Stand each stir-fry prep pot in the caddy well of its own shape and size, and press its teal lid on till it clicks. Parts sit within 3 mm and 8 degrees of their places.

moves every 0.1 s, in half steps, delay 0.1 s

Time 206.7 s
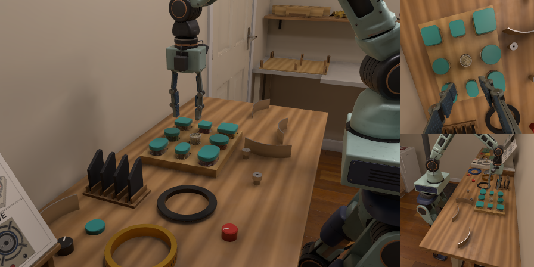C524 R491588480500600500595500467055e560475446

B500525500
B500520500
B500515499
B500508500
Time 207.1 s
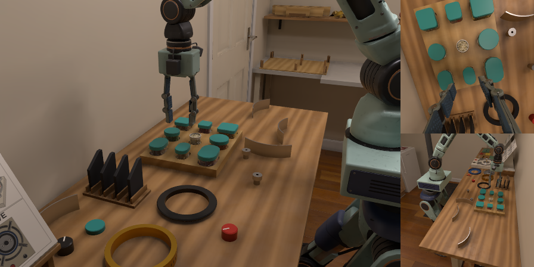C524 R488588472500600500595500467055e557475438

hold
hold
hold
hold
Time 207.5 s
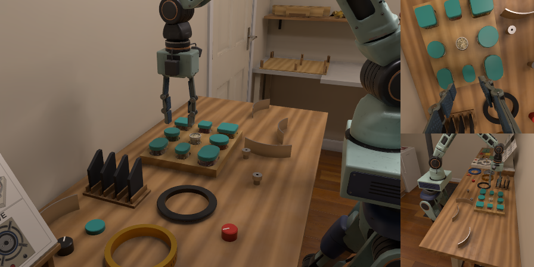C524 R487588471500600500595500467055e556475436

R492500483
R479500464
R466500444500498500500
R459498433
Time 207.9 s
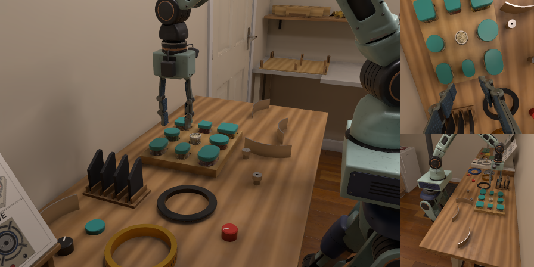C524 R484588466500600500595500467055e555475435

R456496427500498500500
R456498425500498500500
R456502425500498500500
R456502425500496502500
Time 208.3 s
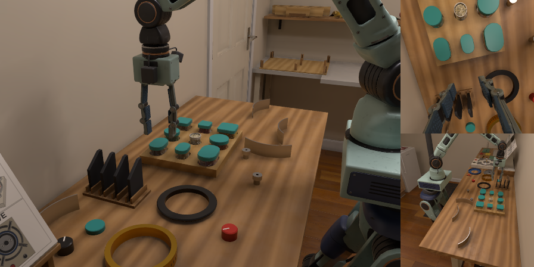C524 R473588448501600500595499469055e550479427

R458504423
R458504423500498500500
R458504423
R456504423500498500500
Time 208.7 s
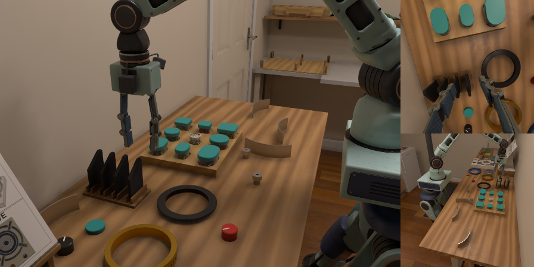C524 R464588431501600501596499471055e545485421

R458502425
R458502427498498502500
R458504427498496502500
R456504425
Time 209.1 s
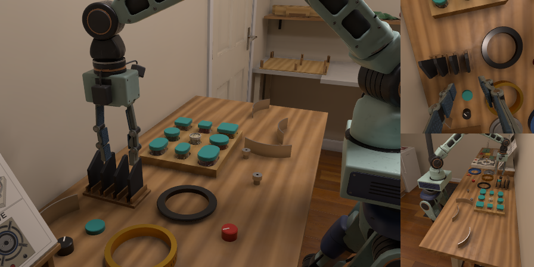C524 R455589414501600501596500473055e539493415

R456506427
R461512434500498502500
R472534453
R480556472
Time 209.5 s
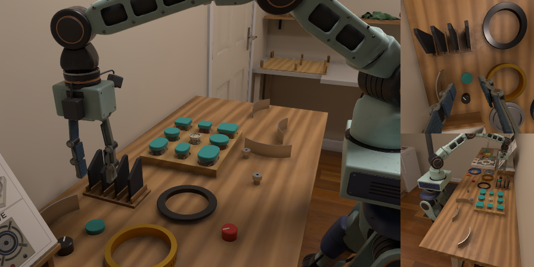C524 R447593401500600501597500474055e532504409

R488564487
R494560497
R498548500
R498534502
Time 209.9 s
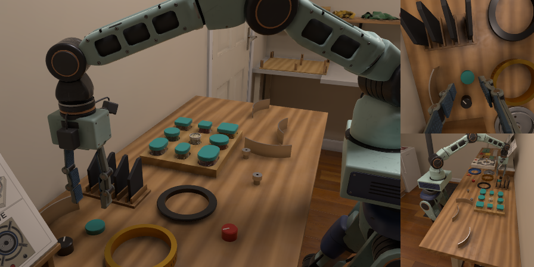C524 R445604399500600501597500474055e530509408

R500518500
hold
hold
hold
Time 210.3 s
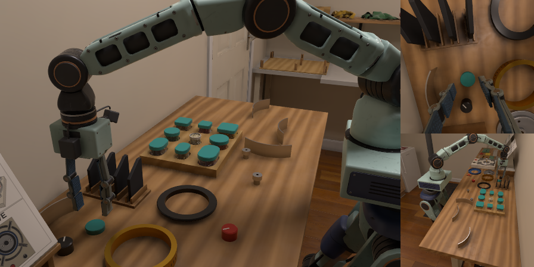C524 R445608399500600501597500474055e529511408

R500506500
R502514498
R502522498
R500526500
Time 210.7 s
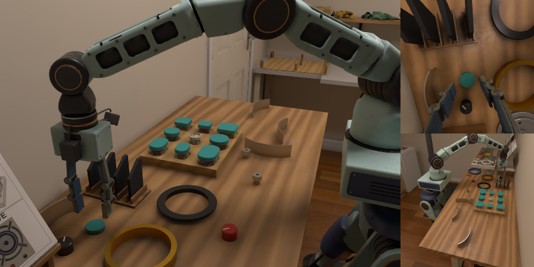C524 R445610399500600501597501474055e529511408

R500530502
R500530500
R502526500
R502520500
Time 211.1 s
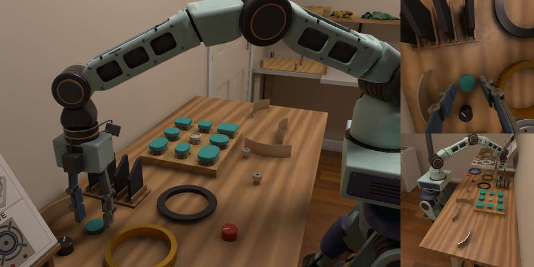C524 R445616399500600501597500474055e528514407

R502516500
R500512500
R498506500
R498502500
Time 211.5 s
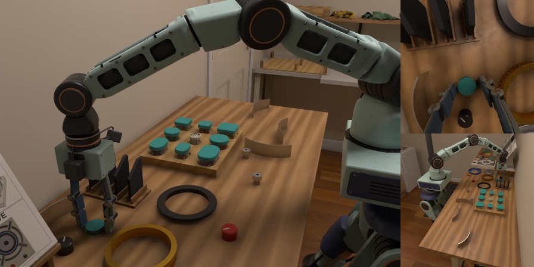C524 R445619399500600501597500474055e527516407

hold
hold
R500500500500500500460
R500500500500500500460
R500500500500500500460
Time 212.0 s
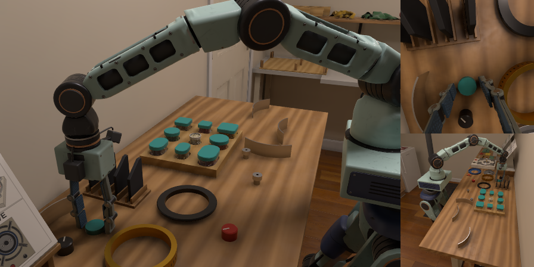C524 R445619399500600501597500474053e527516407

R500500500500500500460
R500500500500500500460
hold
hold
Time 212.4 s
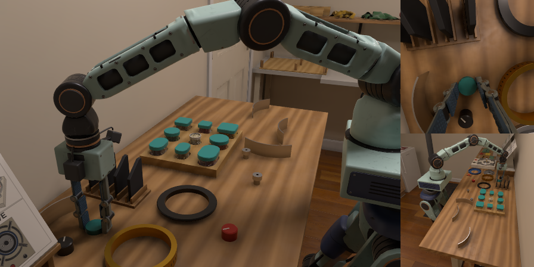C524 R445619399500600501597500474041e527516407

hold
R500480500
R500458498
R502434498
R502420500
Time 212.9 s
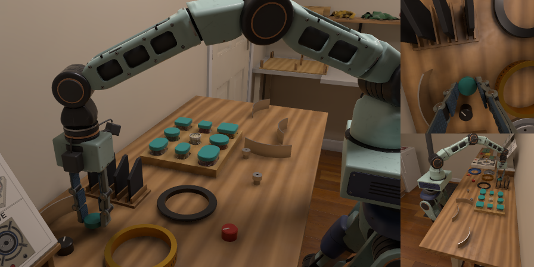C524 R446611399499600501597501474041e529512408

R502410500500500498500
R502412502
R509432521
R520452542
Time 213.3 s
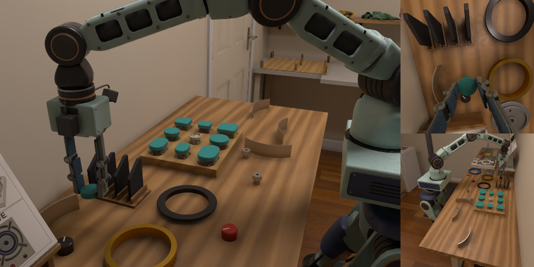C524 R446594399500600501597500474041e531506409

R532476562500502500500
R540492573
R545500579500502500500
R545500579500504498500
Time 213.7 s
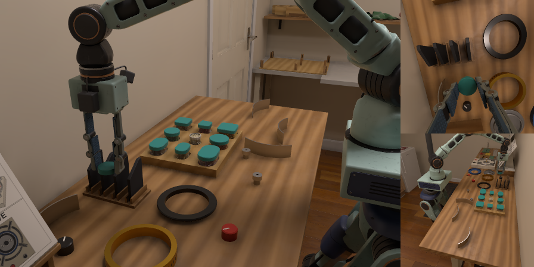C524 R455590415499600500596501473041e539492415

R545500581
R545502581
R541498581502502500500
R539494584502504500500
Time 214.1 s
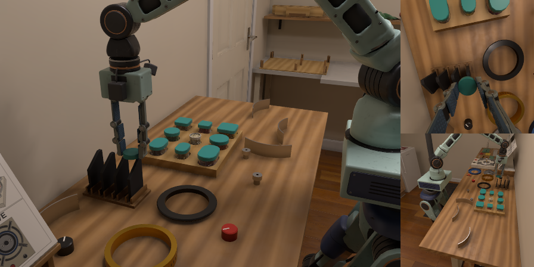C524 R464590433500600500596500471041e545485422

R539498582
R541506579500502498500
R542512577500502500500
R542512577500504500500
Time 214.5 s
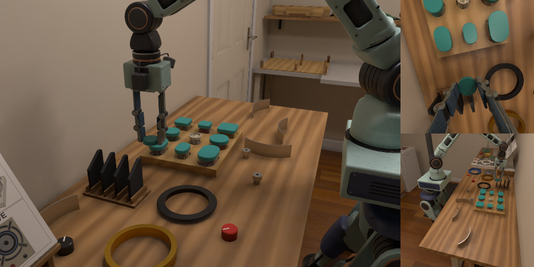C524 R473591451500600500595500469041e549480429

R542510577
R543510579
R544512577502502500500
R544514573
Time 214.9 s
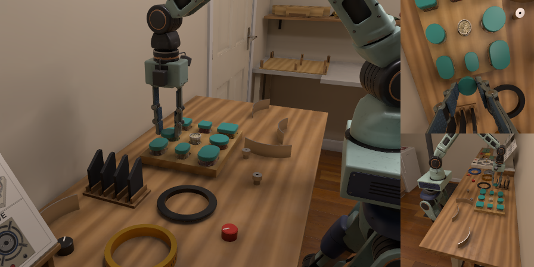C524 R483593468500600500595500467041e552478436

R546514573500502498500
R546512577500504498500
R549514580
R548516574
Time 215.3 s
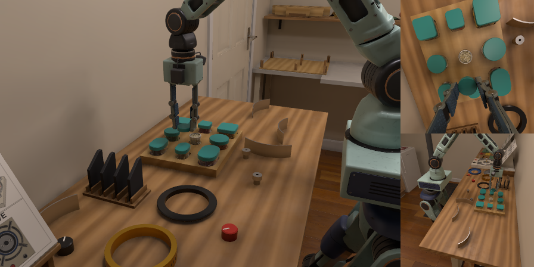C524 R493596485500600500594500466041e553477444

R533526552502502500500
R516536530
R506538513
R502532504
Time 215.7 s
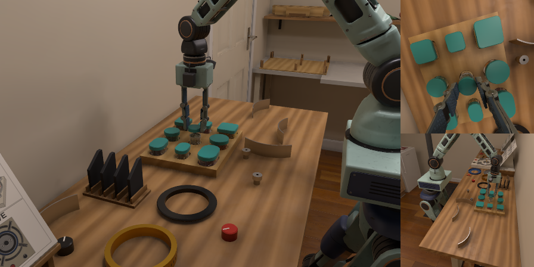C524 R498603493501600501594500465041e551480448

R500518502
hold
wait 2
R500502500
R500502500498500502500
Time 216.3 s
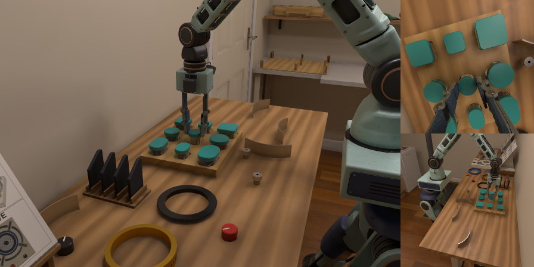C524 R498606493501600501594500465041e550481449

R502504500
R500504502
R500504500
R500506500
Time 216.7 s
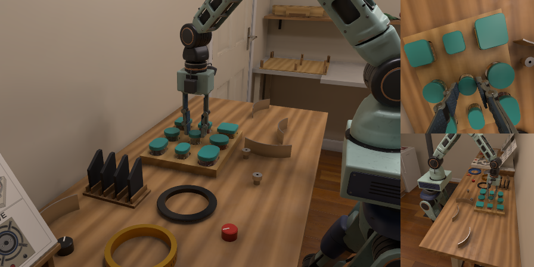C524 R498607494500600500594500465041e551481449

R502506500
R502506500
R500504500
R500504500
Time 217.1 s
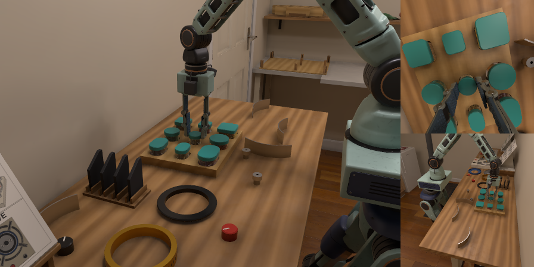C524 R498608494499600500594501465041e550481450

R500506500
R500508500
R500500500
hold
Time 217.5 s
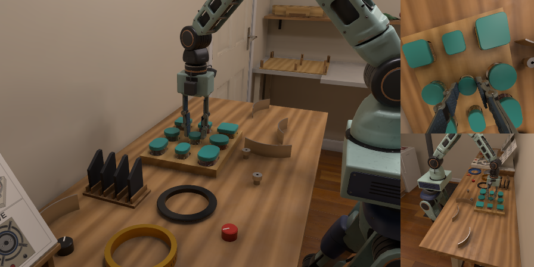C524 R498608494499600500594501465041e550481450

hold
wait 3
R500504500
R500508500
R500514500
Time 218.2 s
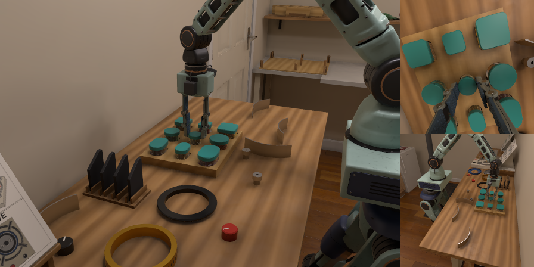C524 R498608494499600500594501465041e550481450

R500516500
R500516500
hold
R500518500
R500520498
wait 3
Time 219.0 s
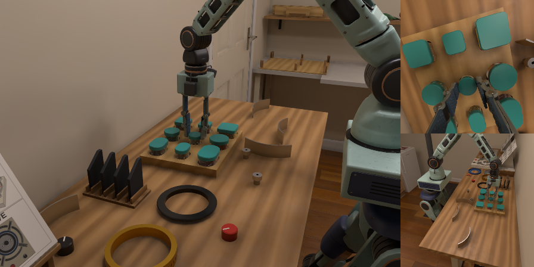C524 R498608494499600501594501465041e550481450

hold
R500500500
R500498500
R502492500
R502486500
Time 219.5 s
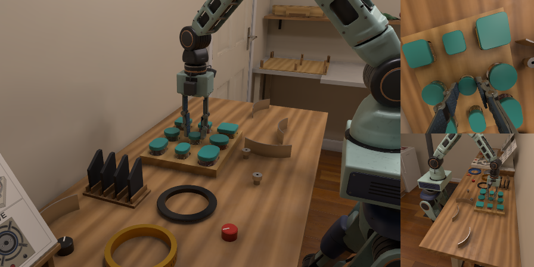C524 R498608494500600500594500465041e550481450

R500488500
hold
hold
hold
hold
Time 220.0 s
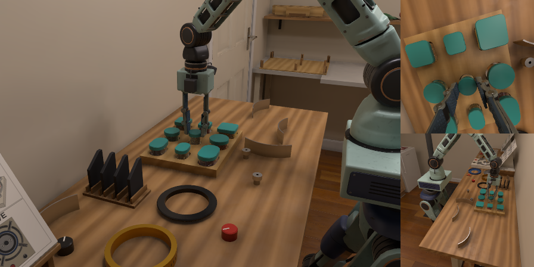C524 R498606494499600500594501465041e551480449

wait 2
R500510500
R500518500
R500514500
hold
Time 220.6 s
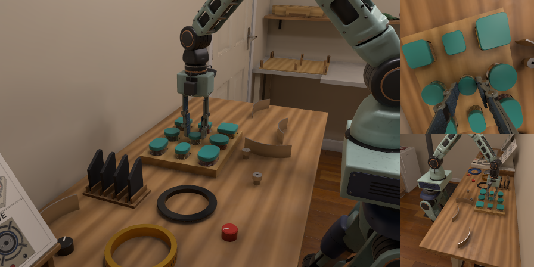C524 R498608494500600500594500465041e550481450

hold
R500500500
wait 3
R500500500500500500514
R500500500500500500513
hold
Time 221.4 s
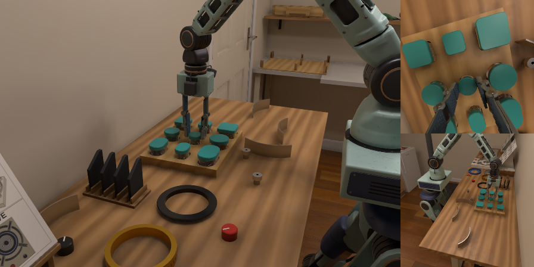C524 R498608494500600500594500465049e550481450

hold
hold
hold
R500484500
R500462498
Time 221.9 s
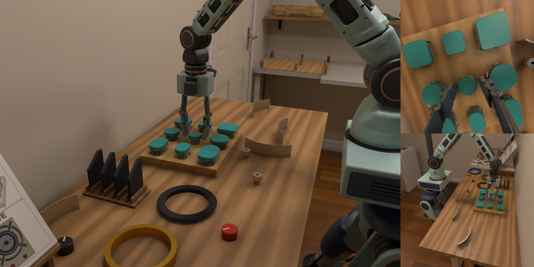C524 R498608494500600500594500465054e550481450

R500438498
R500428498
R498440500
R500464502
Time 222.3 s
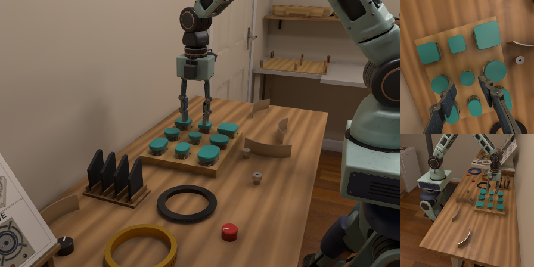C524 R498593494499600501594501465054e557476447

R498486500
R498496500
hold
hold
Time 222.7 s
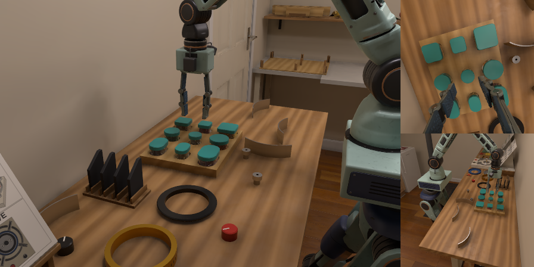C524 R498591494499600500594501465054e557475447

R511486493500500500540
R522468485500500500540
R531450476500500500540
R536440469500500500540
